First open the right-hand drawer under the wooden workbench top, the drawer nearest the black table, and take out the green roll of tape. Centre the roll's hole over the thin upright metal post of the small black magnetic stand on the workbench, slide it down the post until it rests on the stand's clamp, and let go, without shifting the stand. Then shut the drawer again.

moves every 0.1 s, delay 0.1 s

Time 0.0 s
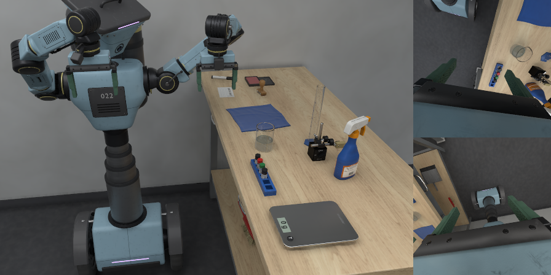C531 R417616514500600500401500486110e358597544 L510631559500600499599500513110e523598628

hold
R500497500 L500497500
R500491500e500491500 L500491500e500491500
R500483500e499482499 L500483500e500483500
R500477500e500478500 L500477500e500478500
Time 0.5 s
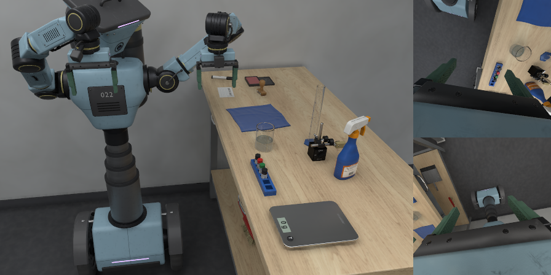C531 R417613514500600500401500486110e358595544 L510628559500600499599500513110e523597628

R500474500e503477502 L500474500e498477500
R500476500e502478502 L500477500e499478500
R500479500e501480500 L500480500e500480500
R500481500e500480500 L500480500e500480500
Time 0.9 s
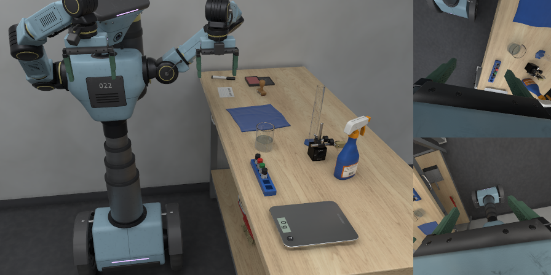C531 R416602514500600500401500486110e359585545 L510617559500600499599500513110e522587628

R500483500e498481499 L500482500e501481500
R500488500e495484497 L500489500e502485501
hold
L500500500
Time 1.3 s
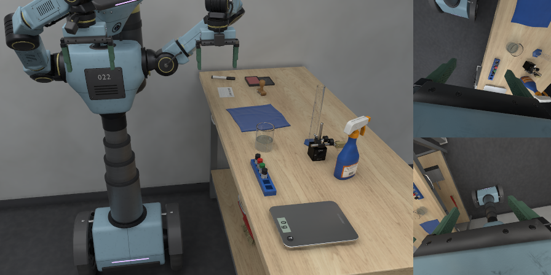C531 R417596514500600499401500486110e358577544 L510611559500600499599500513110e523579628

hold
hold
hold
hold
L502501500
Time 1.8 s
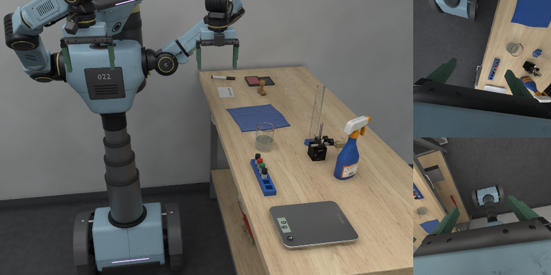C531 R416596514500600500401500486110e358577544 L510611559500600499599500513110e523578628

L505503501500501500500
L508505503500502501500e504505505
L512508505500503501500
L515511506499504501500e506511509
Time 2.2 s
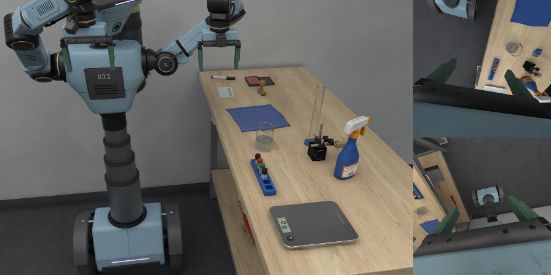C531 R417596514500600500401500486110e358577544 L512612559499600499599501512110e524580629

L518515506499505501500
L519518507500506501500e508515509
L520522507500508502500e508516510
L520526507500510502500e510521510
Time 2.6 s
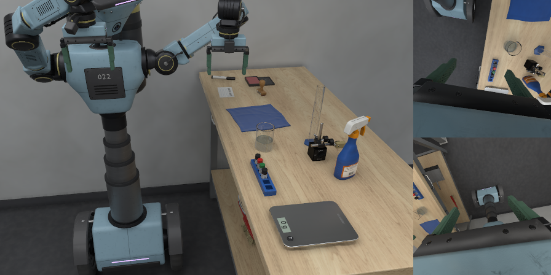C531 R417596514500600500401500486110e358577544 L519619562497600499600503504110e528586633

L519530507500511502500e511525508
L517534506500513503500e511527507
L514537504500516503500
R500500500 L510540502500518503500
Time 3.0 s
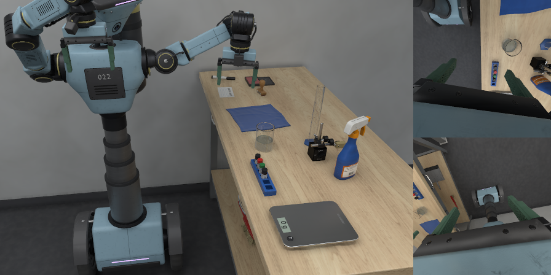C531 R417596514500600500401500486110e358577544 L528632565493600499599507487110e532597637

L505543499501520503500e510531497
L501544495501523502500e510533492
L496545492500526502500e509534489
L492543490500528502500e508532486
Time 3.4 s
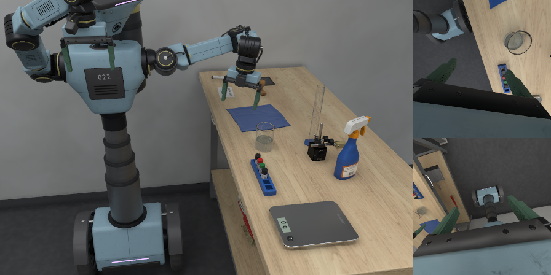C531 R417596514500600500401500486110e358577544 L531651564488599503589512457110e537611635

L488542487500531501500
L485540484500533500500
L482538483500535499500
Re500500501 L481533482500536498500e501523473
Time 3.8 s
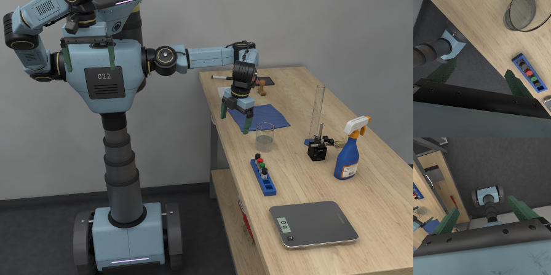C531 R417596514500600500401500486110e358576544 L526670559489599508559513421110e540624627

L481530481500537497500
L480527478500541495500e499512466
L480524480501539494500e497506468
L482518481501538493500e496503470
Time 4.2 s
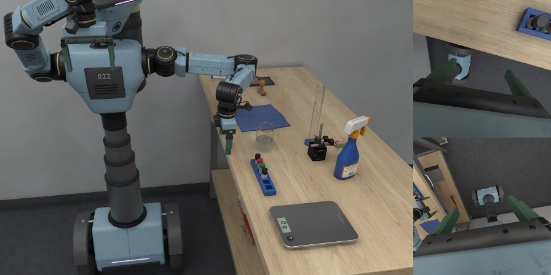C531 R417596514500600500401500486110e358577544 L517684550500599512507512401110e540633614

L484515482502537493500e495501470
L486511482502536492500e494497471
L489508483503535491500e493494473
L491505484503532490500e493492475
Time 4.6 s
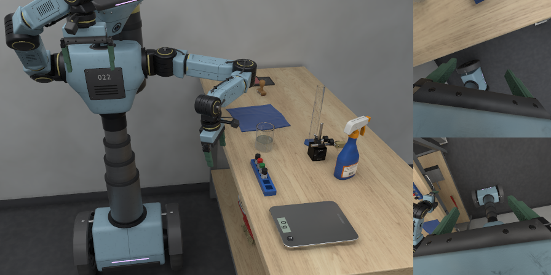C531 R417596514500600500401500486110e358577544 L510690541517598510454517413110e537633600

L493503485503529490500e492491476
L495501486503527490500e493491480
L497499488504525490500e493490482
L498498489504522490500e492489484
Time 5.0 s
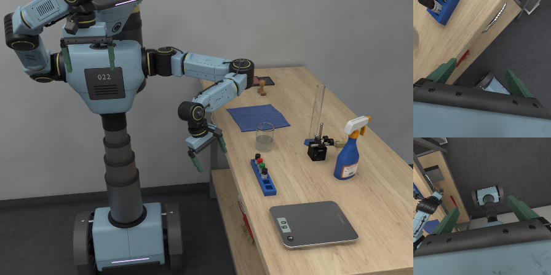C531 R417596514500600500401500486110e358577544 L507692534536593503423531444110e534629590

L499498490503518491500
Re499500501 L500498492503515492500e495491490
L501497494503512494500
L500497495502509495500e496493493
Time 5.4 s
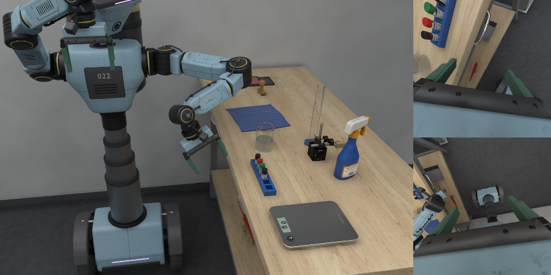C531 R416596514500600500401500486110e358576544 L506691530548587496416545470110e531625584

Re501502499 L500498497501506496500
L500499498501504498500
hold
hold
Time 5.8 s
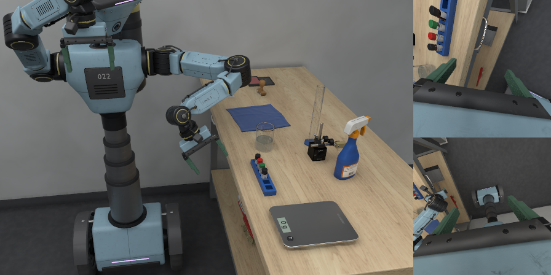C531 R416596514500600500401500486110e358577544 L506690528553585492416551480110e530624582

L500500500
hold
L501501499500500500465
L501505498500500499500
L502511495500500497460e495500491
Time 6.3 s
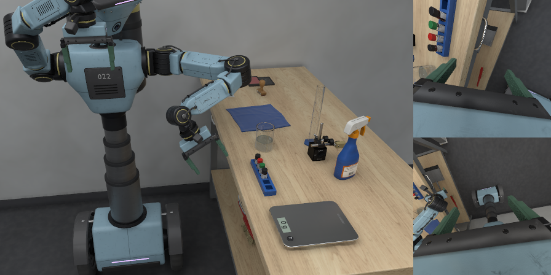C531 R417596514500600500401500486110e358577544 L506690528553585492416551481108e530624582

L504519490501502492460
L506525486501503487460
L506527486501503485472
L507526486502504483500
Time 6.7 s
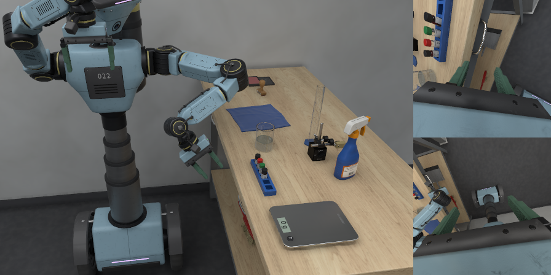C531 R416596514500600500401500486110e358576544 L508698524562578492422560483050e525626575

L508525486502504482500
L509526485502504483500
L513527486501504483500
L518526489501504483500
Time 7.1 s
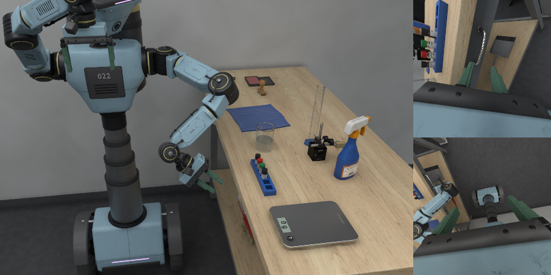C531 R416596514500600500401500486110e358576544 L511710517580559491440579489036e515635563

L522522491502504483500
L526518493502504483500
L530514494502504483500e490525499
L531510495502504484500e496527506
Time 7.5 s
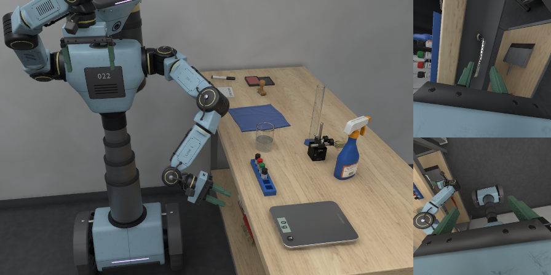C531 R417596514500600500401500486110e358576544 L521720513592537487462593494036e506645558

L529507497501503487500e500524509
L525505498501502491500e503517509
L518504498
L513502498500500498500e504506506
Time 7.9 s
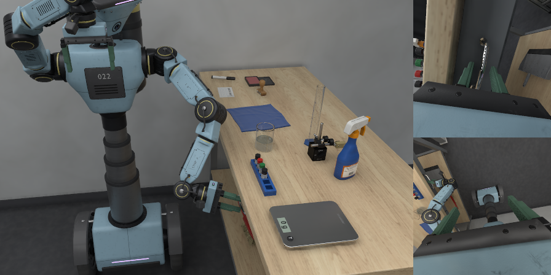C531 R417596514500600500401500486110e358577544 L533724511597518484482598498036e505655561

L507501499500500499500
hold
hold
L500500500500500500464
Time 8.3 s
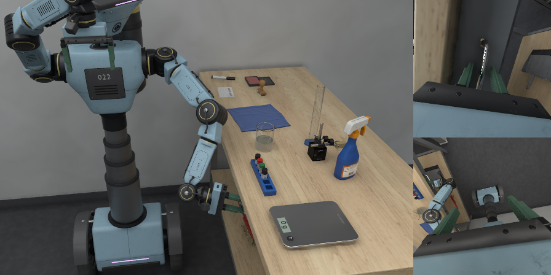C531 R417596514500600500401500486110e358577544 L537725511597516483483599498036e506657562

hold
hold
hold
hold
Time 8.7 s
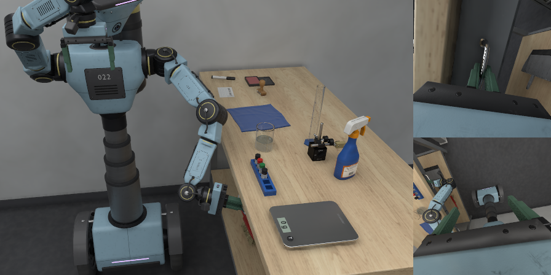C531 R417596514500600500401500486110e358577544 L537725511597516483483599498011e506657562

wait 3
L493500499499500501500
L485500498499500503500
L471500496499500505500
L456500494499501507500
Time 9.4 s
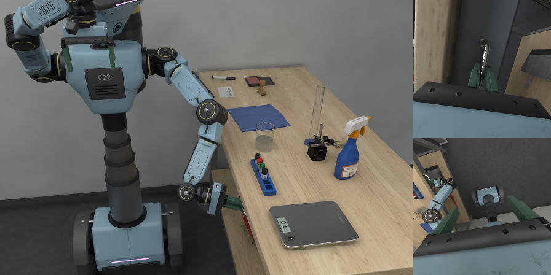C531 R417596514500600500401500486110e358577544 L536725511597518484482598498011e506657562

L443501492498501509500
L442501492498500509500
L444501492498500509500
L445502492498501510500
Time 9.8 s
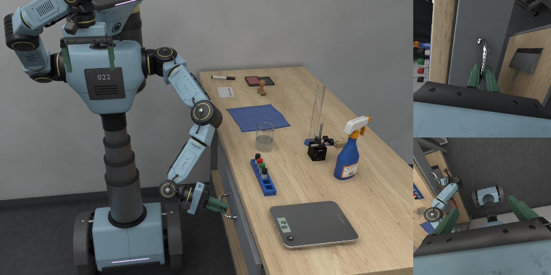C531 R416596514500600500401500486110e358577544 L516725508594528483471596497011e500657558

L444502492498501510500
L443502492498501510500e473502488
L443502492498501510500
L444502492498500510500
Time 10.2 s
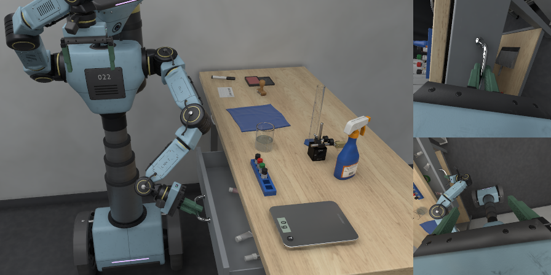C531 R417596514500600500401500486110e358577544 L492726505590541483458591495012e490659553

L444502492498500510500
L443502491498501510500
L444502491498501510500
L446503491498501510500
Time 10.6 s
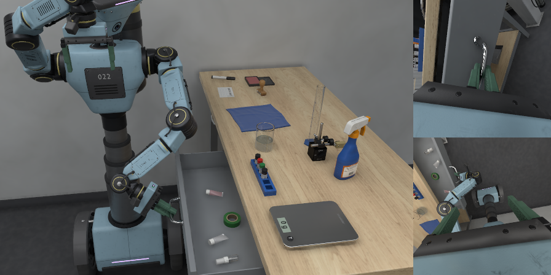C531 R417596514500600500401500486110e358577544 L469726501583552482446584492011e477661549

L452502493499501509500
L459502494499501507500
L471502496499501505500
L481502497499501504500
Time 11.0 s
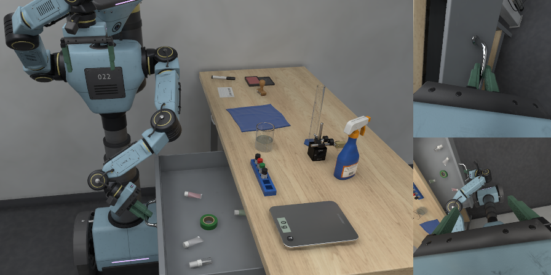C531 R417596514500600500401500486110e358577544 L449726499577561481437577491012e463662548

L491502498
L496502499500500502500
hold
hold
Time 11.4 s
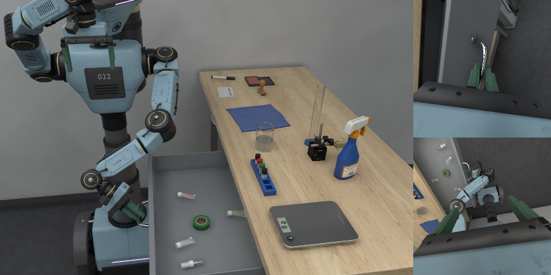C531 R417596514500600500401500486110e358577544 L444726498575563480434575491012e460662548

L500500500500500500500
hold
hold
hold
L500500500500500500524
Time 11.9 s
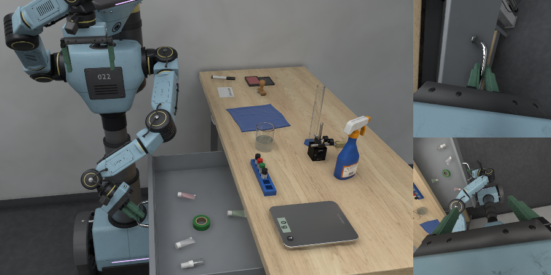C531 R417596514500600500401500486110e358577544 L444726498575563480434575491012e460662548

hold
hold
hold
L498498499
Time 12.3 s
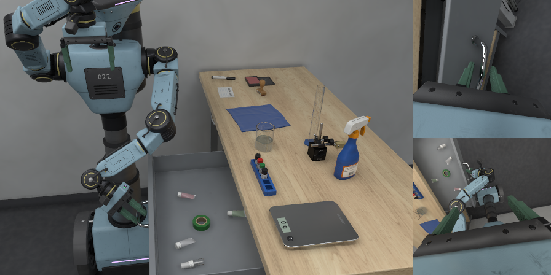C531 R417596514500600500401500486110e358577544 L444726498575563480434575491036e460662548

L493493498499500502500
L490485494497499504500
L492474485494496507500
L496467478492495509503
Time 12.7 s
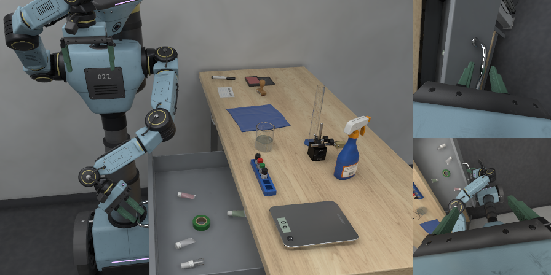C531 R417596514500600500401500486110e358577544 L441723497573565479432573489036e460660547

L504464475490494511500
L514466478490494512506
L525468486491494511500
L534473496491494510508
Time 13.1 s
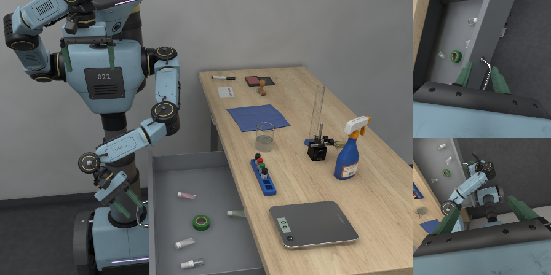C531 R416596514500600500401500486110e358577544 L443708487564573475423558473044e467652544

L541479505491495509500
L546487512492496509510
L548498515493495509500
L547510515492495509512
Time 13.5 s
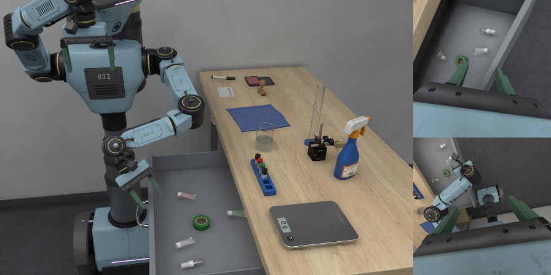C531 R417596514500600500401500486110e358577544 L460698488554578470418542461062e491648549

L544520514491494510500
L540526513490494512508
L538529514490494512500
L536529514490494511500
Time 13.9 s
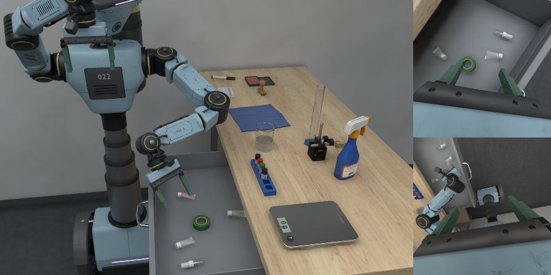C531 R417596514500600500401500486110e358577544 L480706495544582463417522449082e511652564

L532526514491495510500
L525522512494496508500
L514517506497498504500
L505513502499499501505
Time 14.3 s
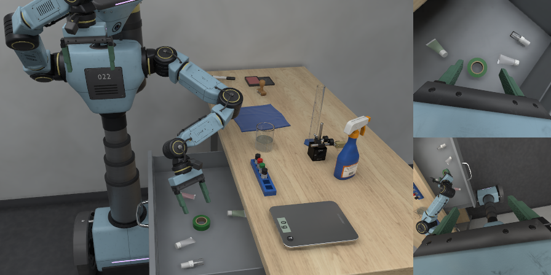C531 R417596514500600500401500486110e358577544 L494717501535582455419502441082e523655580

L501507501
L500502501500500500497
L500500500
hold
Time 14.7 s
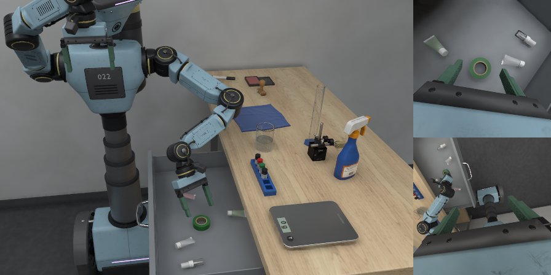C531 R417596514500600500401500486110e358577544 L496721501534582455420500440084e523656581

hold
hold
L502508499
L504516497
L504522497
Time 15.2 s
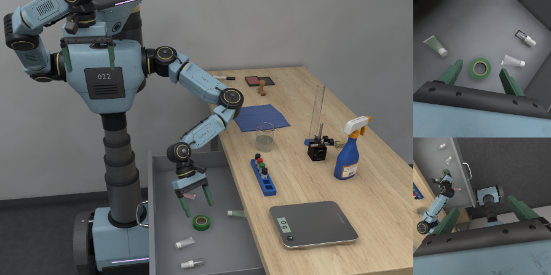C531 R417596514500600500401500486110e358577544 L496722501534582455420500440084e523656581

L503525499
L502521500e496505498
L501515500
L500507499
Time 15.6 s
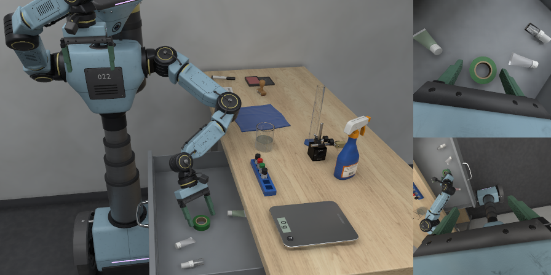C531 R417596514500600500401500486110e358577544 L497732500534582455420501440084e521660580

hold
hold
L500500500500500500460
L500500500500500500460
L500500500500500500460
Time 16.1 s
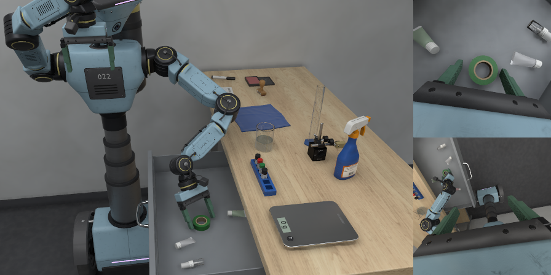C531 R417596514500600500401500486110e358577544 L497734500534582455420500440084e520660580

L500500500500500500460
L500500500500500500490
L500500500500500500490
L500500500500500500490
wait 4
L501489501
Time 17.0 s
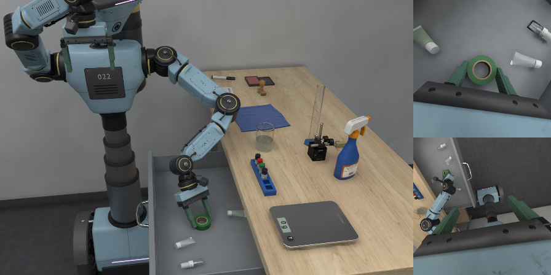C531 R417596514500600500401500486110e358577544 L497734500534582455420500440061e520660580

L501476501
L503463501500499500500
L506454502500498500500
L511450505500498500500
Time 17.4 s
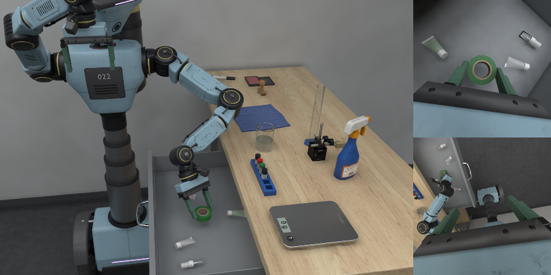C531 R417596514500600500401500486110e358577544 L498721501535582455420500439061e523656581

L517449508500497500500
L523452512500494500500
L528455515500492500500
L534459517501489500500
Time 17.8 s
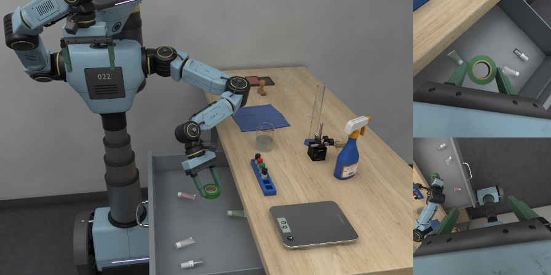C531 R417596514500600500401500486110e358577544 L507699505538582457425500434061e530646587

L538463519501486500500
L539467519500484500500
L540470519500482500500
L542470518500482500500
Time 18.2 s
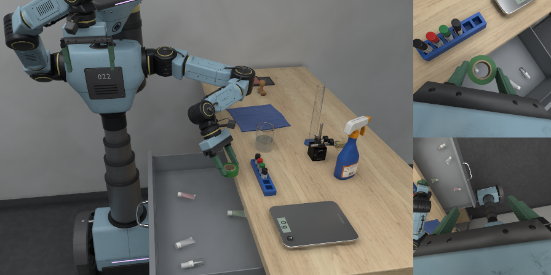C531 R417596514500600500401500486110e358577544 L523683513546582466441500419061e535638596

L544471517500483499500
L546472517500485499500
L546474517500487500500
L547474518500488500500
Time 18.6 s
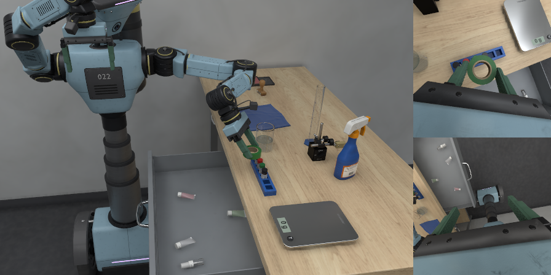C531 R417596514500600500401500486110e358577544 L543671521553582479462500407061e538633603

L546474518500488500500
L546474518500488499500
L547474519500488499500
L547476519500489500500
